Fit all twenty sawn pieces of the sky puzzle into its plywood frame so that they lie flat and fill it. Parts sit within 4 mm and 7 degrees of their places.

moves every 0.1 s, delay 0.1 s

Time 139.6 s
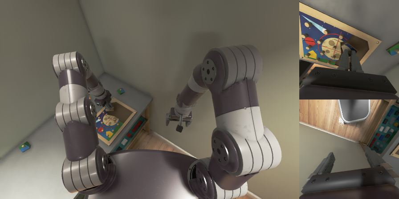C556 R536669326500600500400500506094e540546302 L433693365513599494541500591011e434576335

L505510491500518500500
L503509495500510500500
L501505497500504500500
L501502498
hold
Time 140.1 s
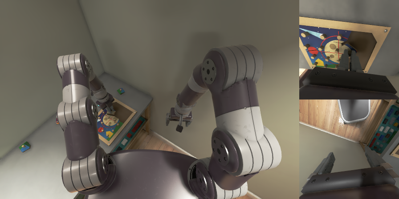C556 R536669326500600500400500506094e540546302 L435698362512599491562500579011e436578337

hold
hold
L500500499
L500501499
hold
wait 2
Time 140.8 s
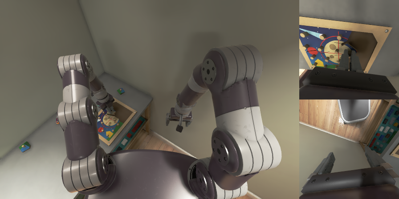C556 R536669326500600500400500506094e540546302 L435698362512599491562500579011e436579337

L500500500
L500501500
L500502499
L500502499
L500502499
L501502499
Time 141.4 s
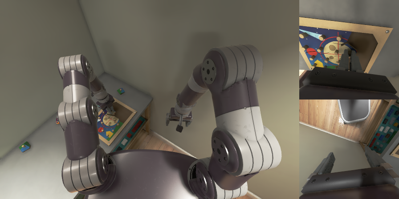C556 R536669326500600500400500506094e540546302 L435699362512599491562500579011e436580337

L501502499
L500502499
L499502499
L499502499
L499501499
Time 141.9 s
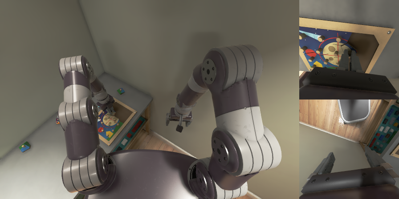C556 R536669326500600500400500506094e540546302 L435701362512599491562500579011e435581338

L499501499
L500502499
L500502499
L500502499
hold
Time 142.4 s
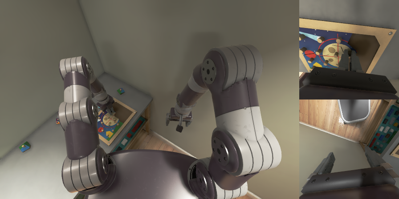C556 R536669327500600500400500506094e540546303 L434702362512599491562500579011e435582338

hold
hold
L500499500500500500514
L500499500500500500510
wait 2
L501498498
